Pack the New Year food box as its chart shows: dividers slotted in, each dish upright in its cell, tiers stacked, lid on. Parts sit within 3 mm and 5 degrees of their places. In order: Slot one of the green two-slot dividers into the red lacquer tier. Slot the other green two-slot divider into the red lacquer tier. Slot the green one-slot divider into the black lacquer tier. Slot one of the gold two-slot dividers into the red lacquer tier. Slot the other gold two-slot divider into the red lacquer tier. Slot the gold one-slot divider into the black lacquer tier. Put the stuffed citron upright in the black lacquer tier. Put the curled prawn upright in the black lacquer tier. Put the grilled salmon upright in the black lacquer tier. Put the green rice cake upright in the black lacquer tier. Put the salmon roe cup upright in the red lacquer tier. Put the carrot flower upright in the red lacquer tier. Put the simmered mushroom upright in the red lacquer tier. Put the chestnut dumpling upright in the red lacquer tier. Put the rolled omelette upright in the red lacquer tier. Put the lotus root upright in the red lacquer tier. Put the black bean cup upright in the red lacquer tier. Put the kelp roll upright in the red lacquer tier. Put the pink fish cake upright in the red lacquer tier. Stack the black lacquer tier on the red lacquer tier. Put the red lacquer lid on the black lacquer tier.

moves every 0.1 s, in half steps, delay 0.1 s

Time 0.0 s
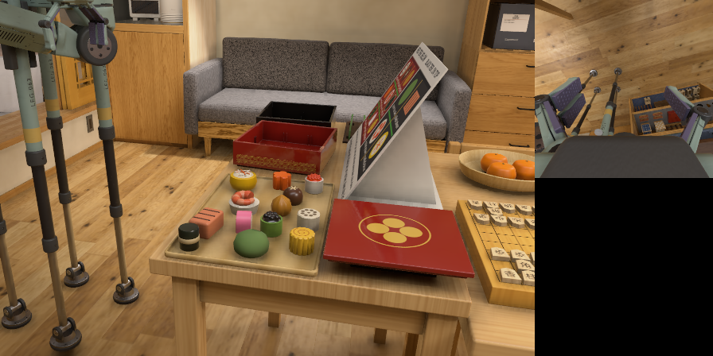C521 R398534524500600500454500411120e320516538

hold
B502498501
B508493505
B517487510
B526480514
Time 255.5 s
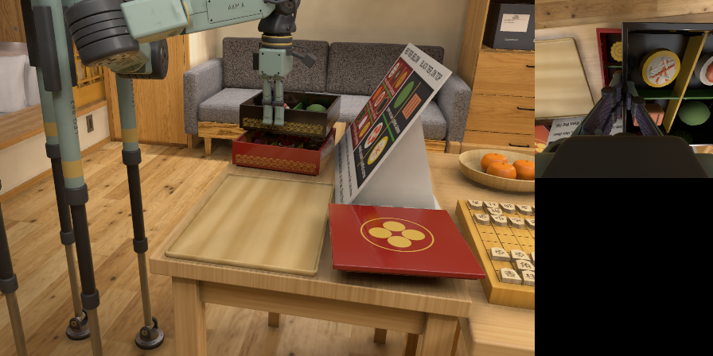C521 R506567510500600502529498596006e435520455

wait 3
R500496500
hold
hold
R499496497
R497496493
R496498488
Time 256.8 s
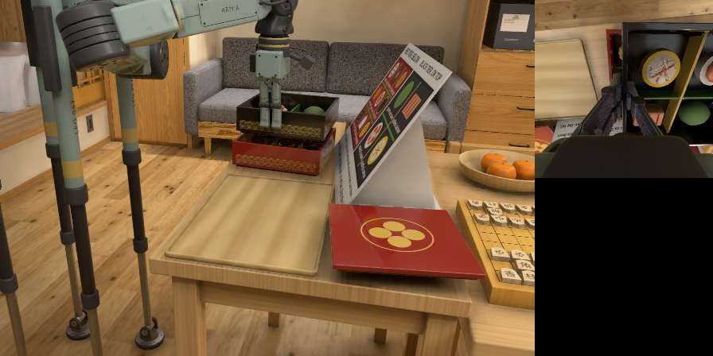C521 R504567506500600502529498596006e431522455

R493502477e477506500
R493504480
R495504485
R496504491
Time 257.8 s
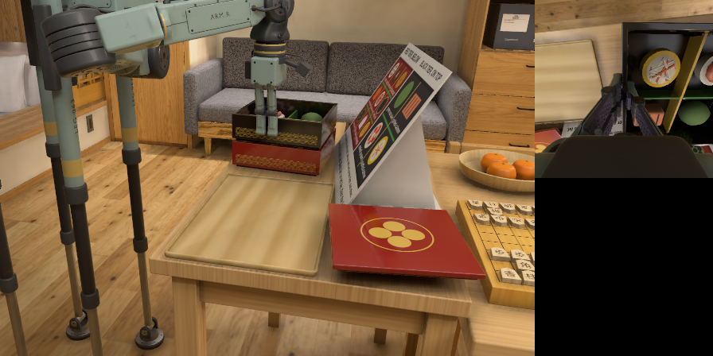C521 R503570501500600502529498596006e426524454

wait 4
R500498500
R500500500
R502500501
R502500501
R502502501
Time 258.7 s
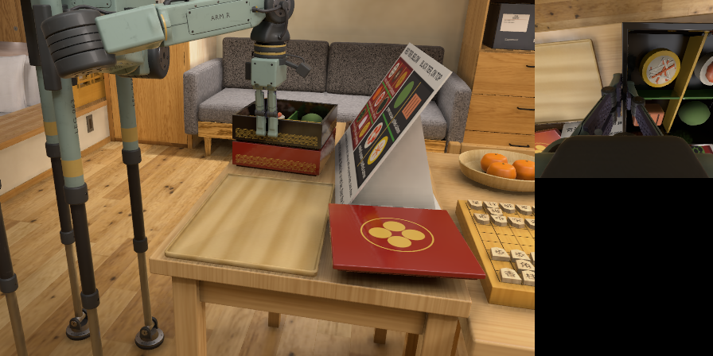C521 R503570501500600502529498596006e426525454

R500502500
R500502500
R500504500
hold
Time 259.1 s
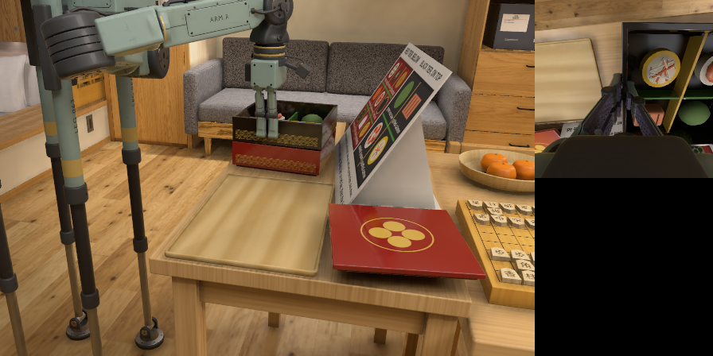C521 R503571501502600502529498596006e425526454

R501504498
hold
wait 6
R501498498504500500500
R501494498503500499500
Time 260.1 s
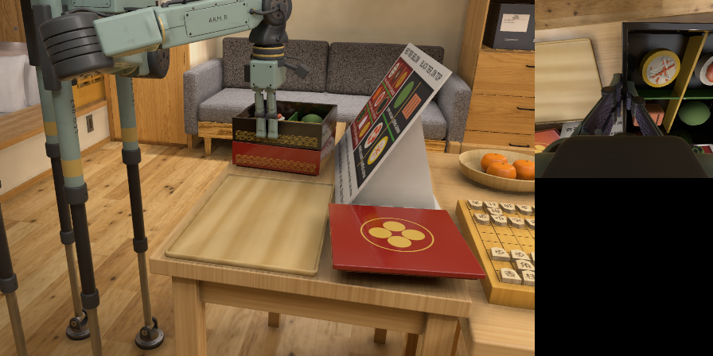C521 R503571501502600502529497596006e425526454

R501492498
hold
R497496501
hold
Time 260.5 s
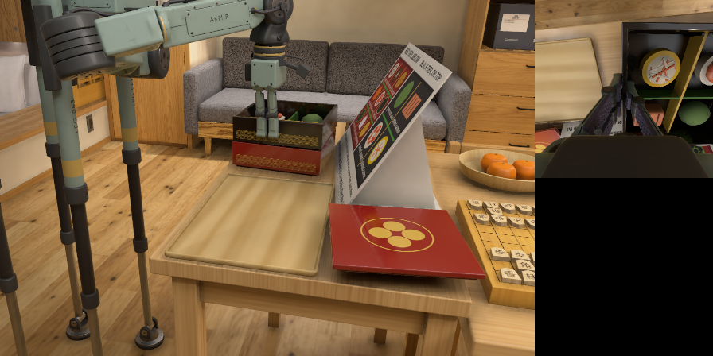C521 R503571500502600502529498596006e425526454

R497496501
hold
R497498501
R499502502504500500500
R499504502
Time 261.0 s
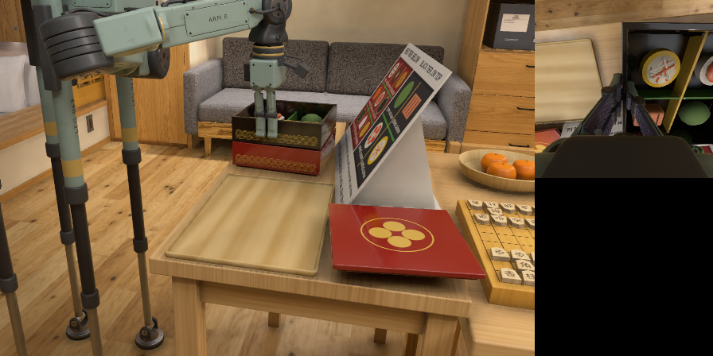C521 R503571501502600502529498596006e425526454

R499504502504500500500
hold
hold
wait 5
R499506502500500500514
